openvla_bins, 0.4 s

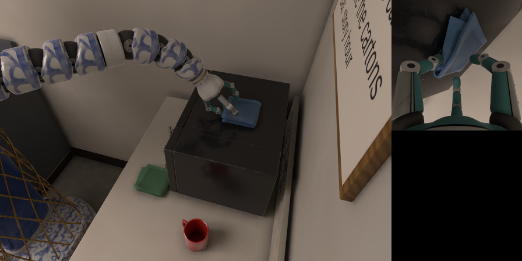R 119 -77 933, 67 55 50, 73 -38 -57, 58, tips 0 -37 146, 32 19 146, -32 19 146. Camera 946, -1 -68 -73

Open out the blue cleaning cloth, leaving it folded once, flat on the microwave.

128 128 128 128 128 128 80 128 138 131 121 124 130 128 128 128
